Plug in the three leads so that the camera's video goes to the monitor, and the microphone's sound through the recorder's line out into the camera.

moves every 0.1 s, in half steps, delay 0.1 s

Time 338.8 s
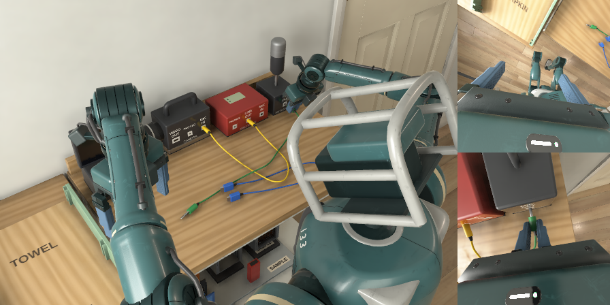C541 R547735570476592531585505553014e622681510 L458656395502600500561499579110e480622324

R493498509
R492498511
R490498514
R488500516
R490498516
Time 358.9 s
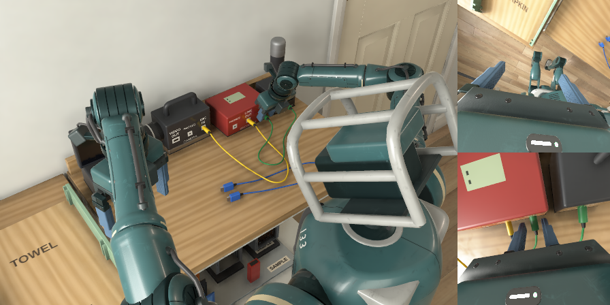C541 R525734561474592530582504557032e608674514 L458656395502600500561499579110e480622324

R511460482
R510464476500498500503
R504470473500494500500
R497478470498488500496
R490484465498482500500
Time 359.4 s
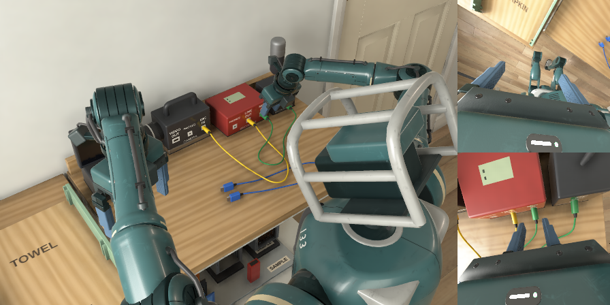C541 R528725555473591530580505559035e613674512 L458656395502600500561499579110e480622324

R484484460500478498497
R476484453500474498500
R472484448500470500497
R472488448500468500500
R469490446498466500496
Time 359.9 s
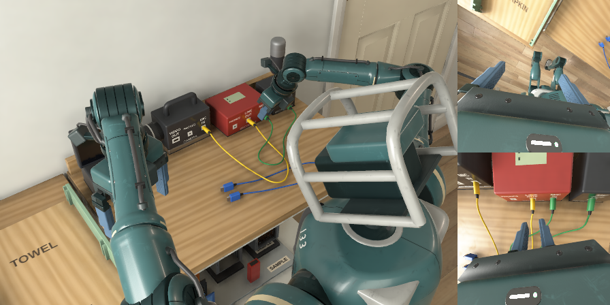C541 R523721544468592523565504575023e614673512 L458656395502600500561499579110e480622324

R469494444498466500500e490488502
R469494444500466500497
R471496442500466500500
R473500442498466500500
R473500445498468500500
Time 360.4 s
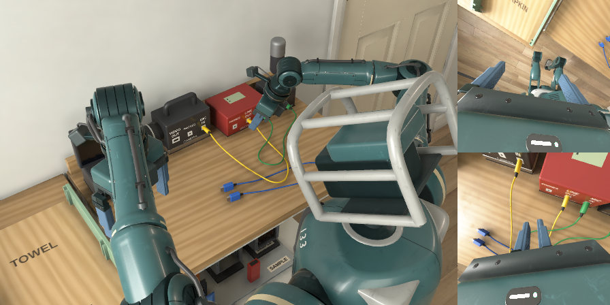C541 R515719528462592511538505592016e611671513 L458656395502600500561499579110e480622324

R476500447500470500495
R478502449500474500500
R480504449500474500500
R481506444498474500500e482490501
R482510440498474500497
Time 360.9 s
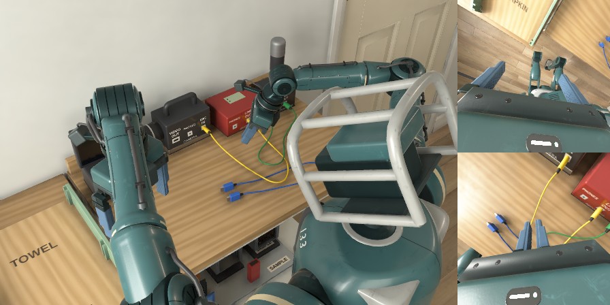C541 R509719514461592500511505599011e606670514 L458656395502600500561499579110e480622324

R481510440500472500500
R479514443500472500495
R479518443500474500500
R481522444500474500500
R484524450500474500500
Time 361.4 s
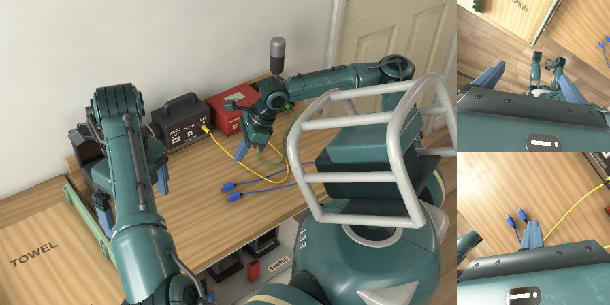C541 R503723498462592490485505599000e599669515 L458656395502600500561499579110e480622325

R487526455498474500500e474498502
R488526461498476500500
R487524470500480500500
R493522481500486500500
R496520488500490502500
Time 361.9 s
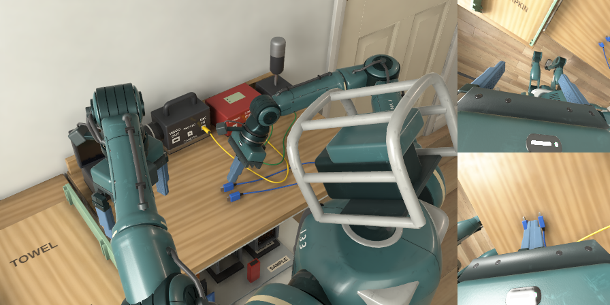C541 R500730486466592481462506593000e591669515 L458656395502600500561499579110e480622325

R499514492
R499506496500498500500
R498502500
hold
R500500500
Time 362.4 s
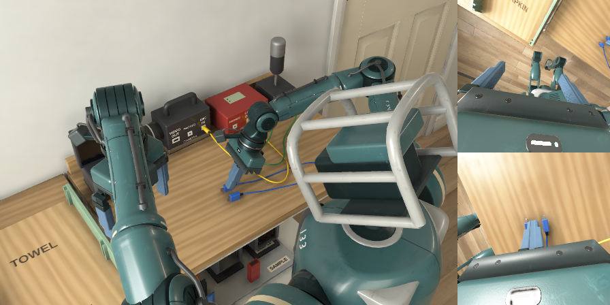C541 R499733484467592479458505591000e590671516 L458656395502600500561499579110e480622325

hold
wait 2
R498504502
R499508504
R498512502
R500514500
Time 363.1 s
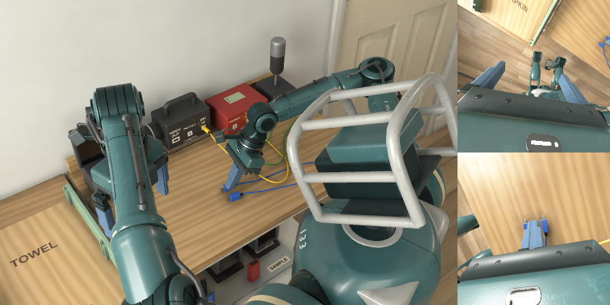C541 R499734485467592479458505591000e589671516 L458656395502600500561499579110e480622325

R500514500
R500510500500500500514
R500506500500500500509
hold
hold
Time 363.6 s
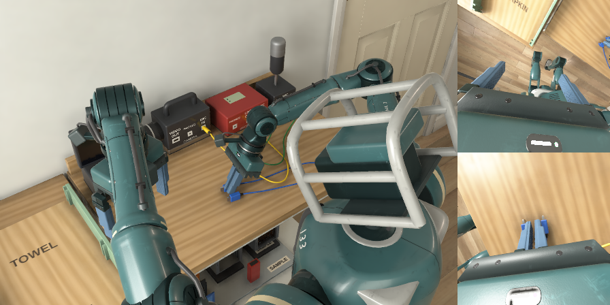C541 R499737485466592479458505591008e589672516 L458656395502600500561499579110e480622325

R500500500500500500506
hold
R500498498
hold
R500498500500500500508
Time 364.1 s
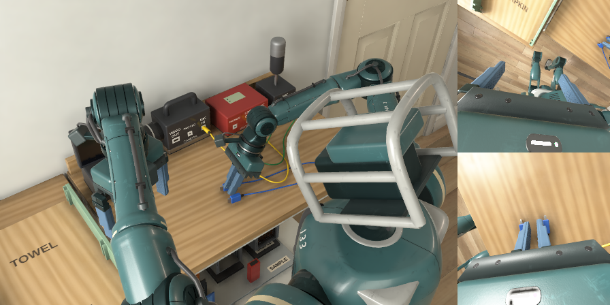C541 R499737485466592479458505591014e589672516 L458656395502600500561499579110e480622325

hold
R500498500500500500509
hold
R500498500500500500509
hold
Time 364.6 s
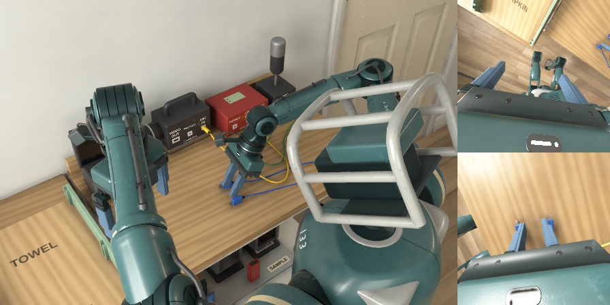C541 R499736485466592479458505591036e589672516 L458656395502600500561499579110e480622325

hold
R502500500
hold
hold
hold
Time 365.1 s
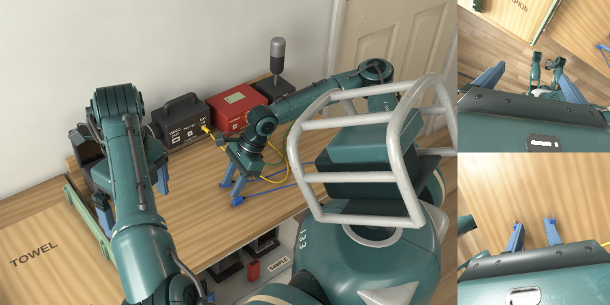C541 R499736485466592479458505591040e589672516 L458656395502600500561499579110e480622325

R500500502500500500505
R500498502500500500512
hold
R498498500500500500507
R498498498
R500498498500500500507
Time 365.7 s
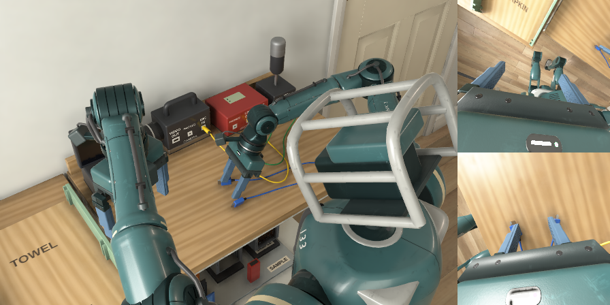C541 R499736485466592479458505591059e589672516 L458656395502600500561499579110e480622325

hold
hold
hold
R502500498
R503500493
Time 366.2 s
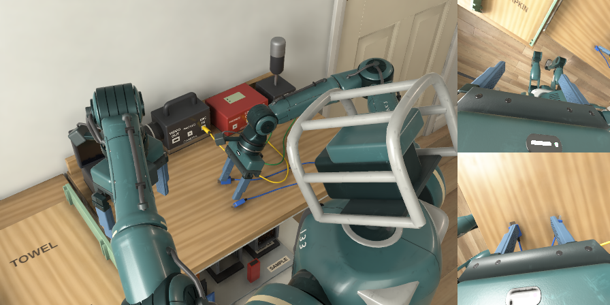C541 R499735485466592479458505591066e589672516 L458656395502600500561499579110e480622325

R503502493
R503502493
hold
hold
hold
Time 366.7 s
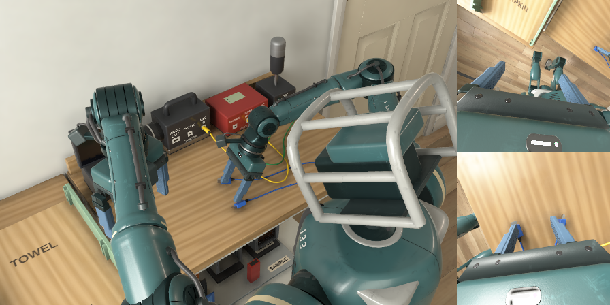C541 R500736483466592479458505591066e589672516 L458656395502600500561499579110e480622325

R500492500500500500495
R498486502500500500485
R495486507500502500500
R492492515500506500487
R490498526500514500500
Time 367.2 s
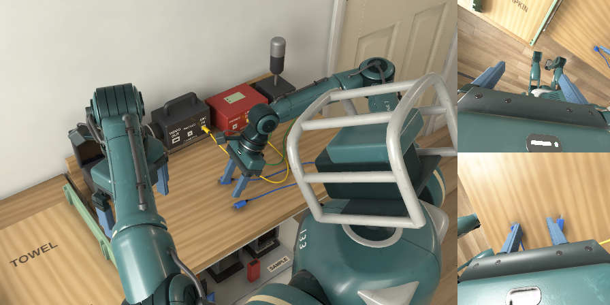C541 R499733484466592480459505591051e590671516 L458656395502600500561499579110e480622325

R489500536500522500491e500492498
R488502538500526500500
R486500537500526500496
R490502528500522500500
R495506519500518500500
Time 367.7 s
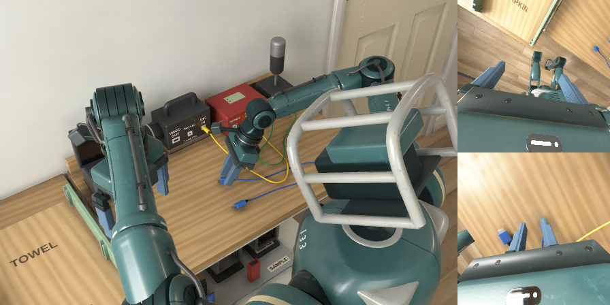C541 R496733493463592486477505597029e589670516 L458656395502600500561499579110e480623325

R498514512500512500500
R501520506500508500500
R501518504
R498512502500502500503
R498506502500502500500
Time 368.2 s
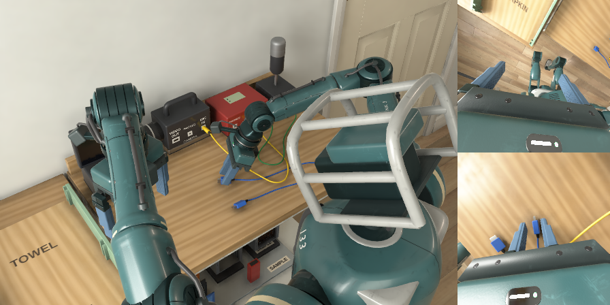C541 R495737496462592490488506599029e589671516 L458656395502600500561499579110e480623325

R498504500500502500495
hold
R500500500
hold
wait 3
R500498502500500500496
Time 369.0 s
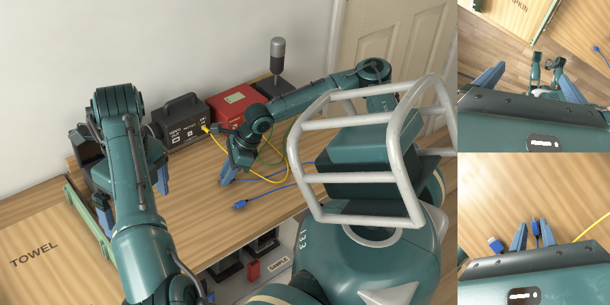C541 R495738496462592491489506599027e588671516 L458656395502600500561499579110e480623325

R501498504500500500494
hold
R500500502
R500500502500500500479
hold
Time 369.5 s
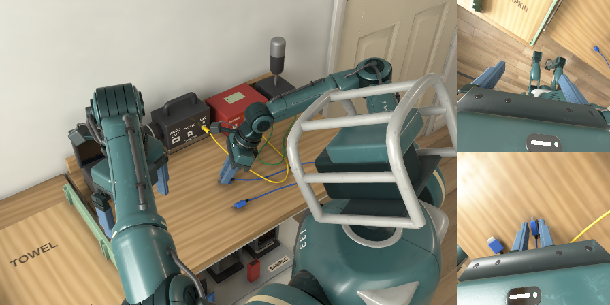C541 R495738497462592491489506599017e588671516 L458656395502600500561499579110e480623325

hold
hold
hold
hold
hold
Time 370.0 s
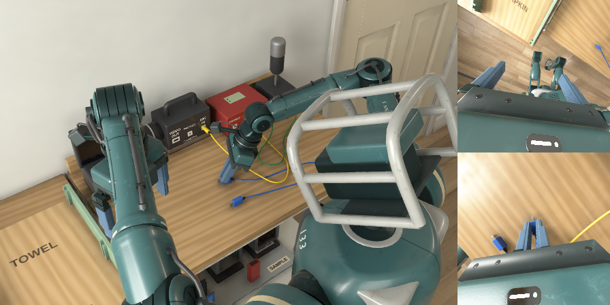C541 R495738497462592491489506599011e588672516 L458656395502600500561499579110e480623325

R500500500494500499500
R500498500486500498500
R499498504475500496500
R499498506467500495500
R499496506465500495500
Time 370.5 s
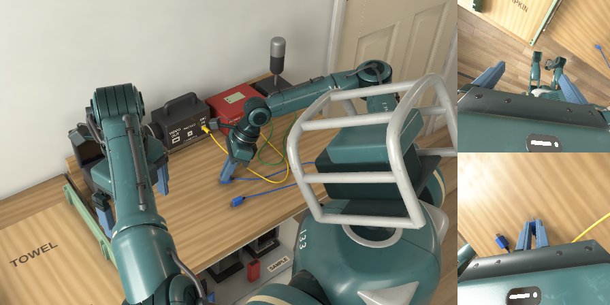C541 R495737497464591478489520597011e589673516 L458656395502600500561499579110e480623325

R499496504465500495500e494516503
R499498504465500495500
R501500504465500495500
R501502504463500496500
R499502504465500497500
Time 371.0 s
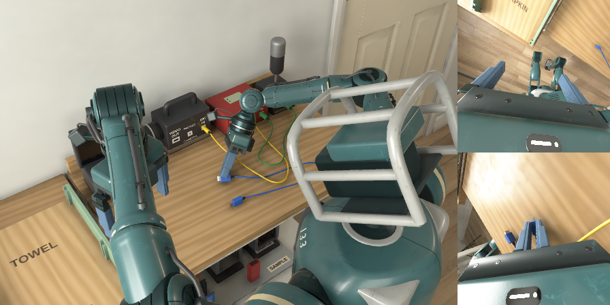C541 R495736499468579448491552585011e587679517 L458656395502600500561499579110e480622324

R499502504469500497500
R501502504473500496500
R501502504481500497500
R500502502488500498500
hold
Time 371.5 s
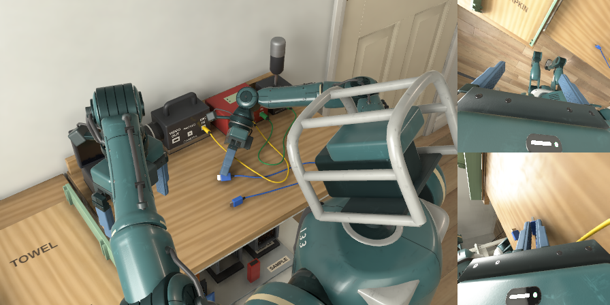C541 R495736501470565430493572569011e583685517 L458656395502600500561499579110e480622324

R500500500498500500500
hold
hold
hold
R500500500500500500514
R500500500500500500503
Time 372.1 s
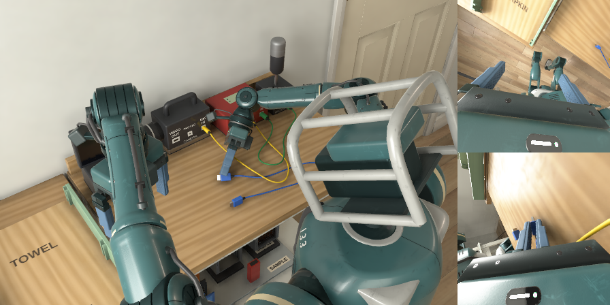C541 R494737501470563429493573568012e583686517 L458656395502600500561499579110e480622324

hold
R500502502510500500497
R501502504523500503504
R501500504531500505500e516470501 Le500502500
R499498504535500505504
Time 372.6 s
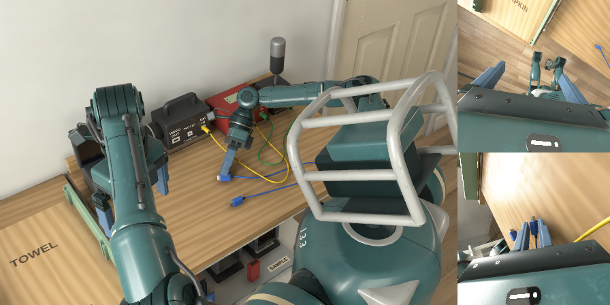C541 R495737501469570436492565576019e584685517 L458656395502600500561499579110e480622324

R499498506537500504500
R501500506535500505504
R499500506535500505500
R499500506535500505504
R497498509533500505500
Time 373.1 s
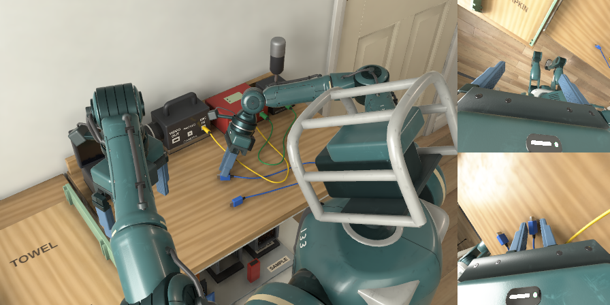C541 R494737502465587464489535593030e588677517 L458656395502600500561499579110e480622324

R497498509531500503500
R499498506527500504500
R499500506523500504500
R499500506516500501500e497484496
R498502502512500500500
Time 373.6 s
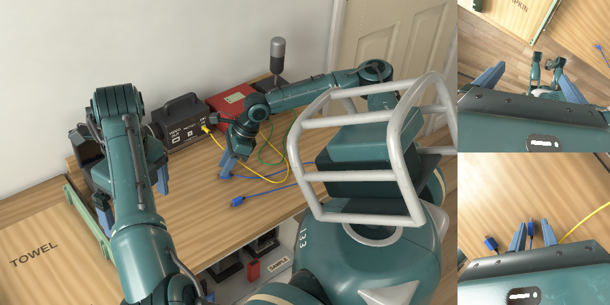C541 R494737504462592487489509599031e589673516 L458656395502600500561499579110e480622324

R500502502
hold
R500502502
hold
hold
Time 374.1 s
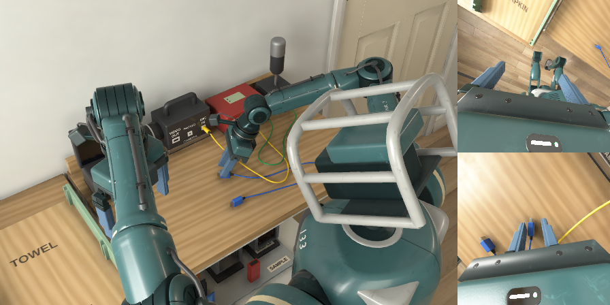C541 R494737504462592491489505599031e589671516 L458656395502600500561499579110e480623325

hold
R502500498500510500496
R503500495500520500492
R503500495500520500500
R503500495500514500500
R501500496500508500500
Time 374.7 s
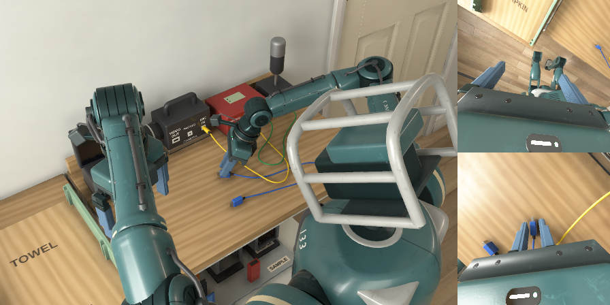C541 R494737503461592495500505600023e589670516 L458656395502600500561499579110e480623325

hold
hold
R500500502500500500478
hold
hold
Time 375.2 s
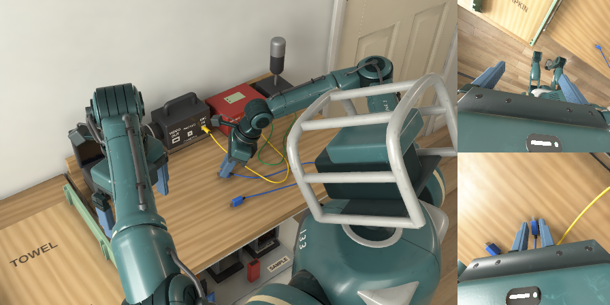C541 R494737503461592496503505600020e589670516 L458656395502600500561499579110e480623325

hold
hold
hold
R496496490500492500500
R491490479500484500500
R483490470500476500500
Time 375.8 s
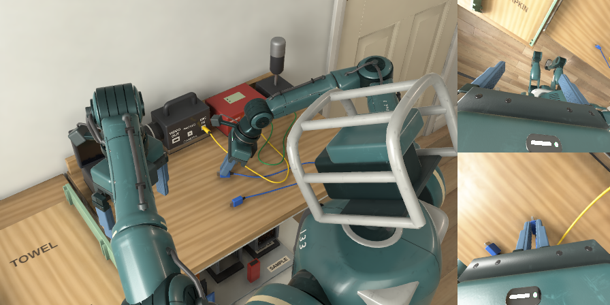C541 R494737502461592495501505600011e589670516 L458656395502600500561499579110e480623325

R478496465500470500500
R479500459500468500500
R481500456500466500500e473496498
R483498454500466500500
R483498454500468500500
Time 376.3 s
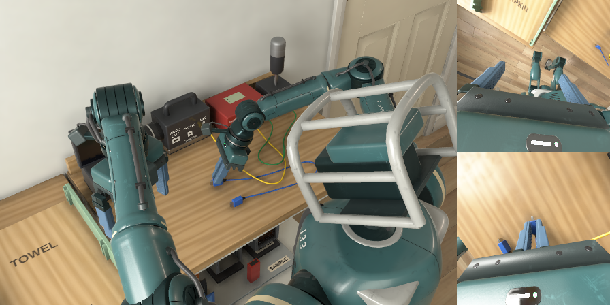C541 R489736493464592485473505596011e582670515 L458656395502600500561499579110e480622325

R481500456500470500500
R480502463498474502500
R484506474498482502500
R489512483500488500500
R494508491
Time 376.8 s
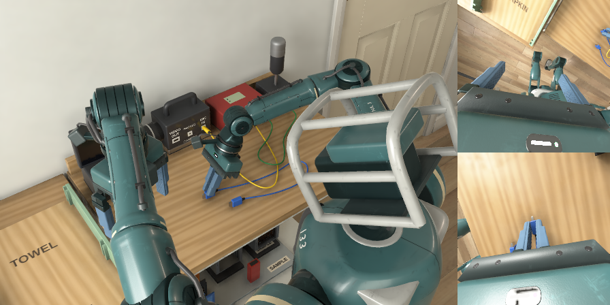C541 R485736482468592476450505586011e574671515 L458656395502600500561499579110e480622325

R497504496500498500500
hold
hold
R500502498500500500514
R500502498500500500511
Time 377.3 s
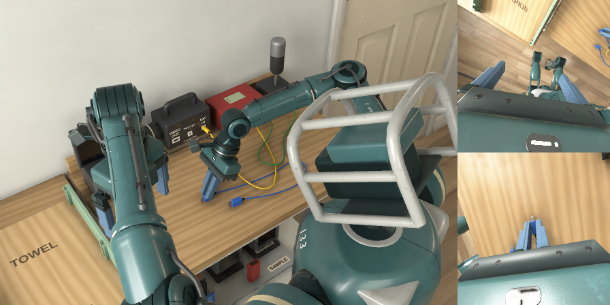C541 R484737481469592475447505585011e573672514 L458656395502600500561499579110e480622325

R498500500
hold
hold
R500496500
R502490500500500500505
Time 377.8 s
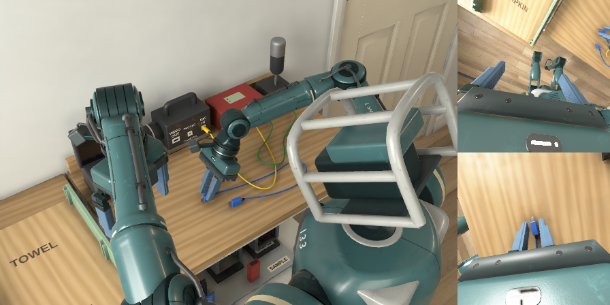C541 R484737481469592475447505585022e572672514 L458656395502600500561499579110e480622325

R502480502
R503472504500500500505e506484499
R507466505
R511462508
R515456516
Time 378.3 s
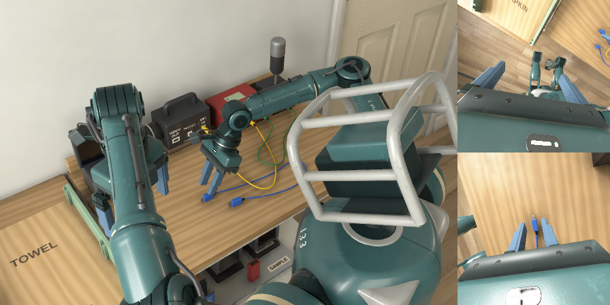C541 R485730482469592475447505585031e574669514 L458656395502600500561499579110e480622324

R518450525
R526444534
R533440543500500500503e542484499
R541434552
R545430556
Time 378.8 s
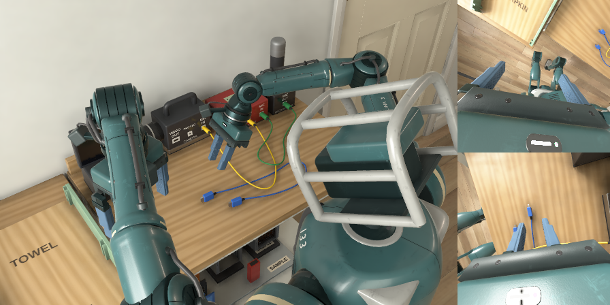C541 R492715491469592475447505585034e583666515 L458656395502600500561499579110e480622324

R543434552
R536442547
R528456538
R523470529
R515484516e512492496
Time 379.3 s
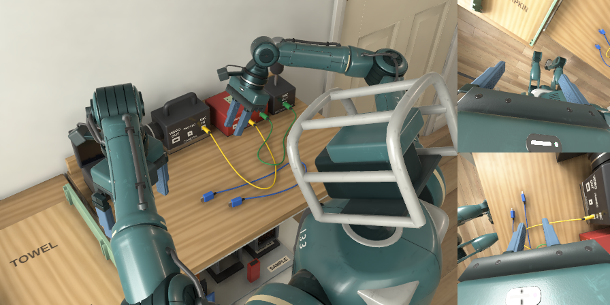C541 R502699504469592475447505585034e594664514 L458656395502600500561499579110e480622324

R507492507
hold
hold
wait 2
L497500496
L492498489502498502500
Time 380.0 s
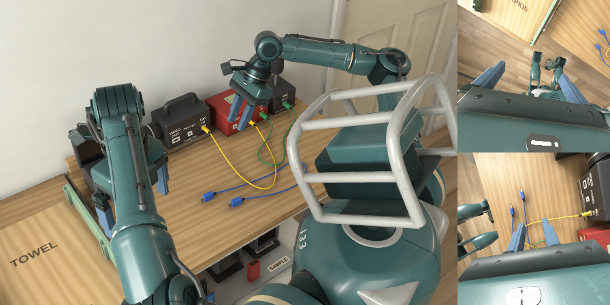C541 R504698505469592475447505585034e596663514 L458656395502600500561499579110e480622325

L489494481505496503500
R502500500 L484492476507496505500e508504472
L479492469507496507500
L478492461509496509500
L475494455511494508500e511520454
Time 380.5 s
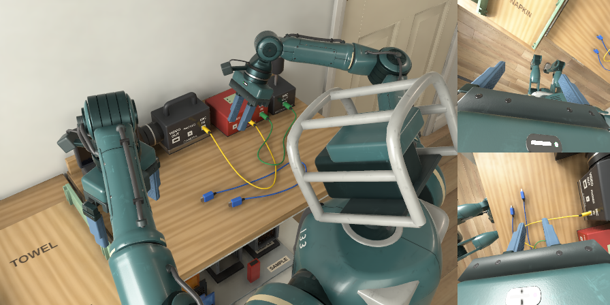C541 R504698505469592475447505585034e596663514 L455654389498600505559497581110e481624318

L472494450511494508500
L469496446514494510500e512530446
L469500442514494510500
L470504440516496510500e509546442
L469508442516498512500
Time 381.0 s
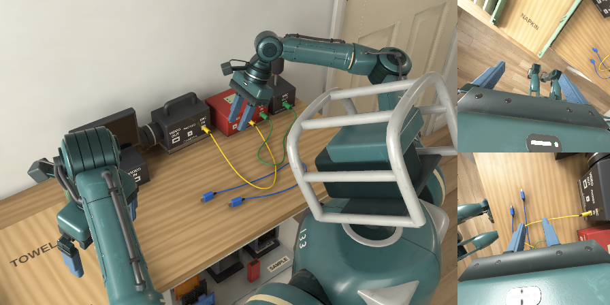C541 R504698505469592475447505585034e596663514 L446653375489598517555492583110e484632304

L469514444516498512500e503560445
L468520450518500511500e502564449
L469524458518504511500
L471530468518506511500e486578464
L472538478516510510500e483580472
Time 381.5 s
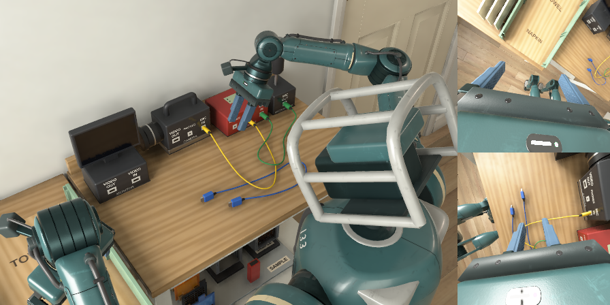C541 R504698505469592475447505585034e596663514 L438657361479592534556483581110e483651289

L478546489511514506500e475580482
L484558499506516501500e469578495
L489568510502520498500
L494568523497528496500e458568517
L494558541499534496500e459550525
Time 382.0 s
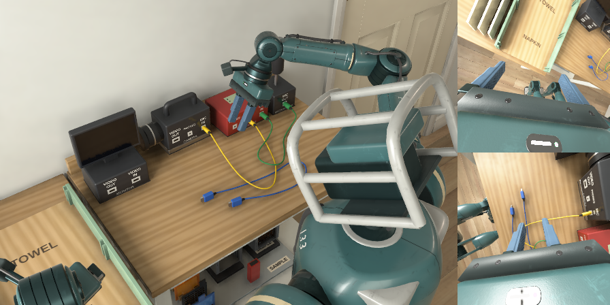C541 R504698505469592475447505585034e596664514 L432671359481587545568478570110e475675286

Re500498498 L491546556504540499500e451550536
L485532573509548505500e443546549
L484518594514556510500e431538565
L488510603512556510500e436522571
L492496604512556514500e441504576
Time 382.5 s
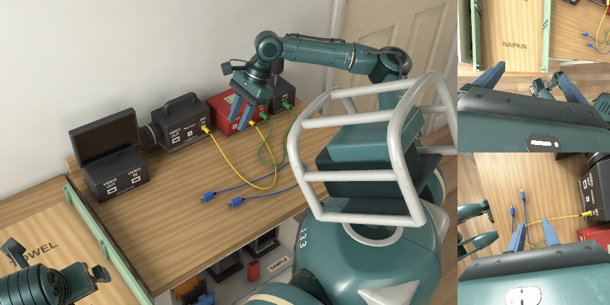C541 R504698505469592475447505585034e596663514 L430682377500584554591477535110e461687297

L496486614513556520500e446488579
Re500500500 L498482616514554522500e454476582
Re500498500 L504478619512554524500e461466585
L517480621508554523500e468458590
L533492620505550519500e474456593
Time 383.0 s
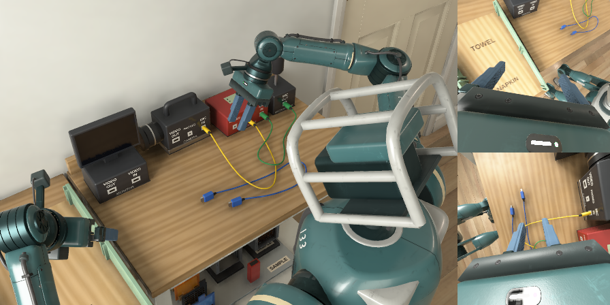C541 R504698505469592475447505585034e596663514 L431678408516580558598494481110e447683320

L547506616500544512500e482462592
L559518606495540505500e488466593
L564524597492536503500e496470588
L564528587492532503500e503474581
L562528575492528503500e508474574
